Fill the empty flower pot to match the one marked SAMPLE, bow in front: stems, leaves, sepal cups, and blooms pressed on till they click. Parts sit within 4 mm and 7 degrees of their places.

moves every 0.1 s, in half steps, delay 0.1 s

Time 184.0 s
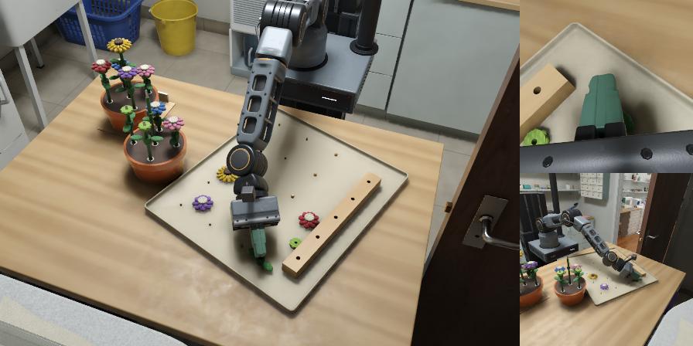C546 R500711404515545412401500483000e513645518

R500490500502496501500
R501482498504494500510
R501486498506490501509
R502494496510484503530
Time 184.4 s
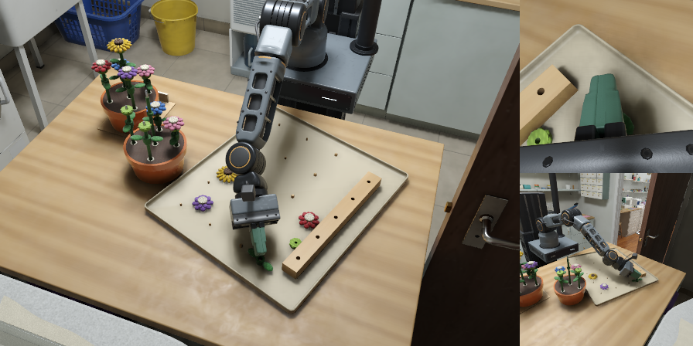C546 R500708403518547414402500480000e512644518

R502496496512478502500
R504496497514476503535
R503498499513478505500
R503498499513480505500
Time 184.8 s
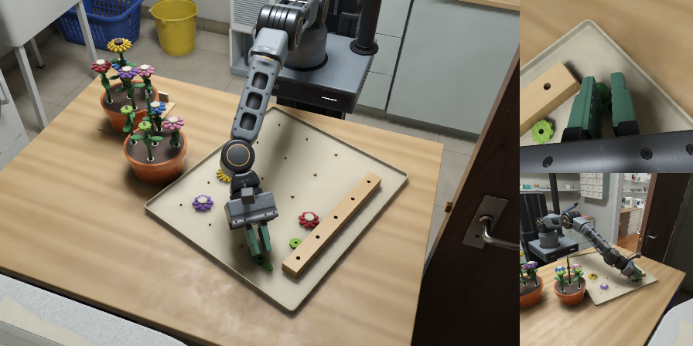C546 R501707403530556422407500464022e510650517

R503498499511482504500
R501498498507486504500
R501500498505492503500
R500498500504494502500
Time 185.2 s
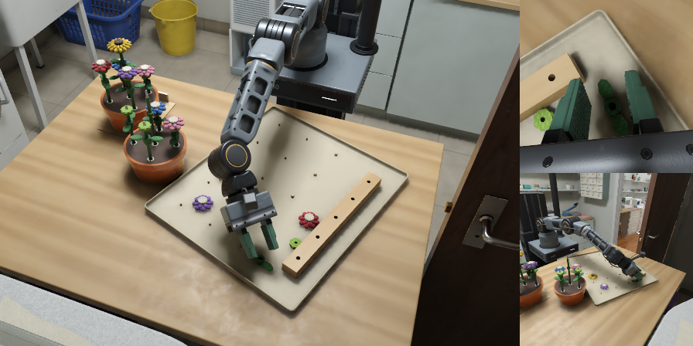C546 R501707403536562431411500454036e509657516

hold
R500500500
R501502498
hold
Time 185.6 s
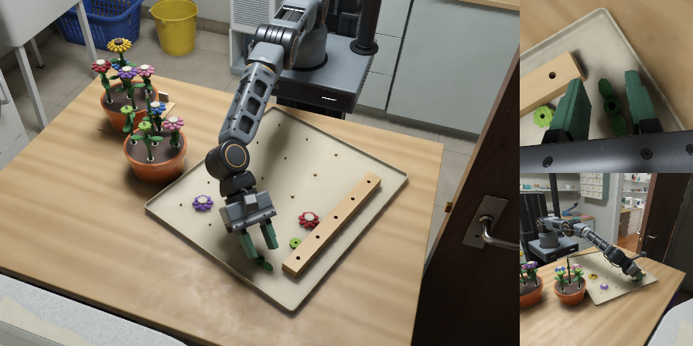C546 R501707403537563432412500452036e509659515

hold
hold
R499518502500496500500
R500536504500494500500
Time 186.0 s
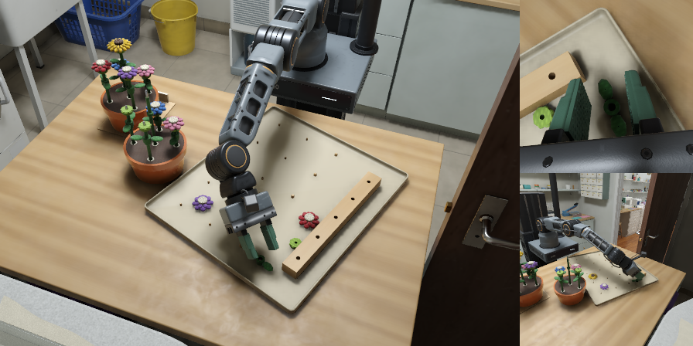C546 R501707402538563432413500452036e509661515

R501538503500496500500
R500524500
R500512500
hold
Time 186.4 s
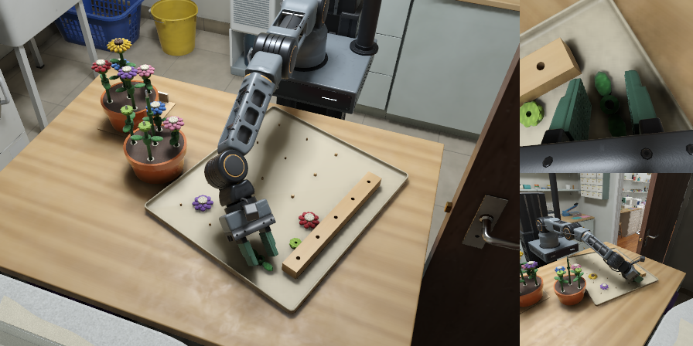C546 R501714403539563433414500449036e508665515

hold
R500500500500500500478
R500500500
hold
hold
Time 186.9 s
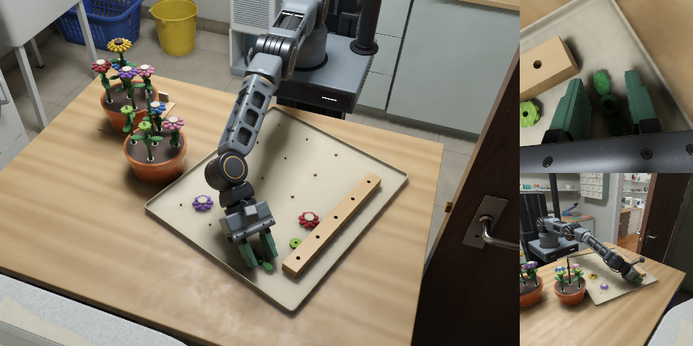C546 R501715403539563433414500449035e508665515

hold
hold
hold
hold
R500500500500500500495
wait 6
R494474506
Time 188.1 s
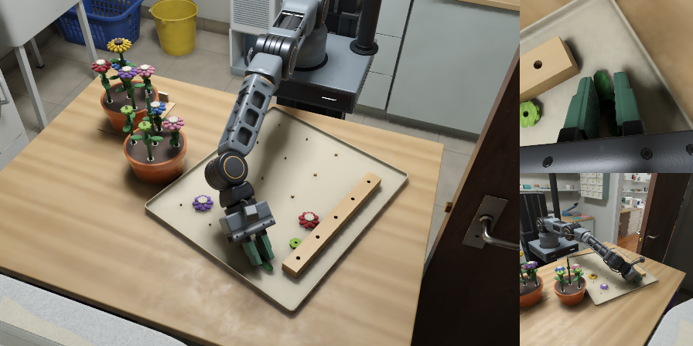C546 R501715403539563433414500449018e508665515

R488448514
R472430535
R456430551
R446428562500498500500
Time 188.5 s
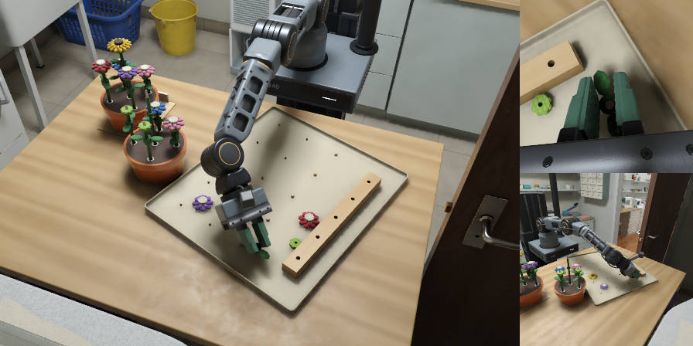C546 R497703408539563433414500450018e506647519

R443432567
R441436566502496501500
R440438568502494501500
R440438568501494498500
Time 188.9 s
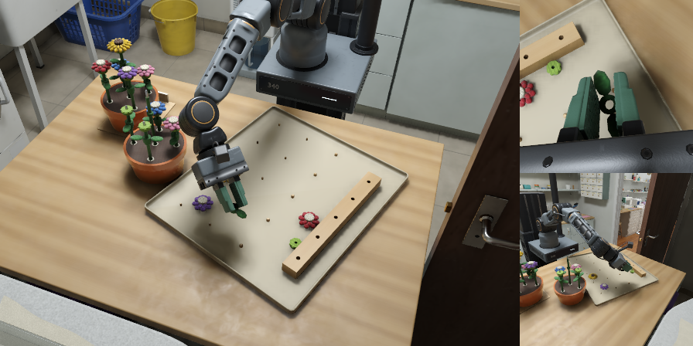C546 R484688422540563434415500448018e501631529

R440438568501494498500
R440438568
R442438569502496501500
R440436568500494500500
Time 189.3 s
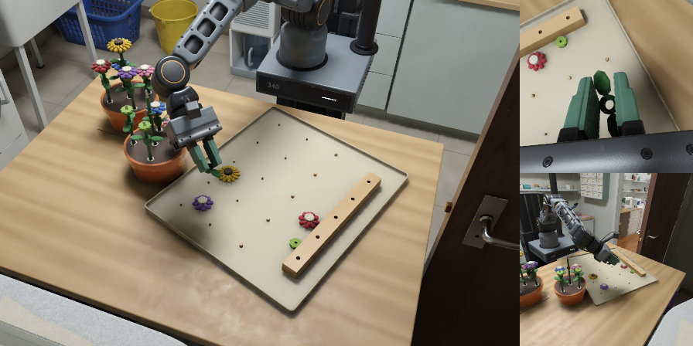C546 R472675437543563435416500445018e497622539

R440438568
R438438567
R439438569
R437442570502502501500
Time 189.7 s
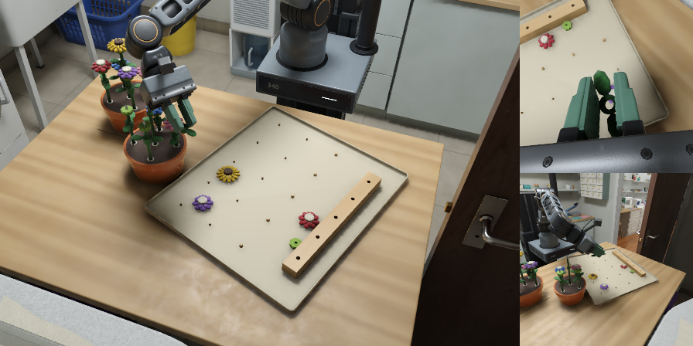C546 R460663450544563436418500443018e494618545

R436450572502504501500
R437466570500506500500
R440484563500508500500
R456506547500508500500
